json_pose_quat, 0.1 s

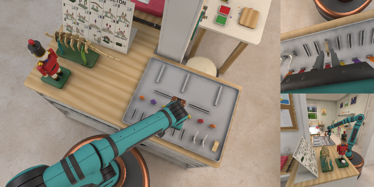R 404 -233 66, 0 1 -100, 0 100 1, 21. Base. Camera 135 -189 1146, 32 13 -94, 39 -92 1
{"arm": {"position": [0.404, -0.233, 0.066], "rotation": [0.001, 0.001, 1.000, 0.003], "gripper": 0.021}, "base": [0.000, 0.000, 0.000]}

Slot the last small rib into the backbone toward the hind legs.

{"arm": {"gripper": 0.000}}
